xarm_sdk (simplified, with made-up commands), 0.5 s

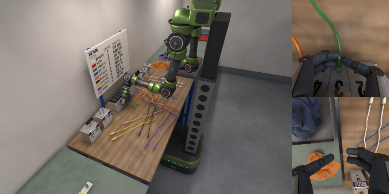R 299 -421 173, -10 0 -99, 0 100 0, 26, tips 0 -22 130, 12 21 131, -12 21 131. L 478 267 34, -1 0 -100, 5 100 0, 5, tips 0 10 128, 12 -10 130, -12 -14 130. Base. Camera -145 1180 969, 34 -71 -62, -91 -41 -3
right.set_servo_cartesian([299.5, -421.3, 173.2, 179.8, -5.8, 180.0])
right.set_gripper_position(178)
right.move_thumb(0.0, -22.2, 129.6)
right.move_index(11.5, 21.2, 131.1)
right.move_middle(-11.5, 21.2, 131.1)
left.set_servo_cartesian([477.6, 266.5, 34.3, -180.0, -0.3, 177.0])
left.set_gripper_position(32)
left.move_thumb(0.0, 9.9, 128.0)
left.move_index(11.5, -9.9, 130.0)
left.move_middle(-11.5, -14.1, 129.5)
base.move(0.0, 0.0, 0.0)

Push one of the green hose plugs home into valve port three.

right.set_servo_cartesian([298.5, -421.4, 173.5, 179.7, -5.8, 180.0])
right.set_gripper_position(179)
right.move_thumb(0.0, -22.3, 129.8)
right.move_index(11.5, 21.8, 131.2)
right.move_middle(-11.5, 21.9, 131.2)
left.set_servo_cartesian([499.0, 266.4, 37.3, -180.0, -0.3, 176.9])
left.set_gripper_position(0)
left.move_thumb(0.0, -3.3, 118.9)
left.move_index(11.5, 1.1, 124.1)
left.move_middle(-11.5, -4.4, 125.1)
base.move(-0.3, 0.0, 0.0)
